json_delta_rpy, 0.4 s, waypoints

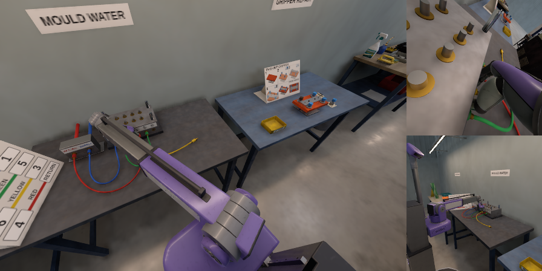R 813 113 66, 7 7 -99, -29 -95 -9, 37, tips 15 22 122, 24 73 123, 6 74 123, -8 31 73, -19 30 71. Base. Camera 20 125 808, 53 -40 -75, -60 -80 0

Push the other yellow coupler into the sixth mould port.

{"arm": {"position": {"x": -3.2, "y": 0.3, "z": 7.3}, "grip": 0.38, "thumb": {"thumb_x": -0.1, "thumb_y": 1.0, "thumb_z": 0.0}, "index": {"index_x": 0.6, "index_y": 0.6, "index_z": 0.7}, "middle": {"middle_x": 0.0, "middle_y": -1.0, "middle_z": 0.0}, "ring": {"ring_x": -0.9, "ring_y": 0.6, "ring_z": 3.7}, "little": {"little_x": 1.0, "little_y": 2.0, "little_z": 0.0}}}
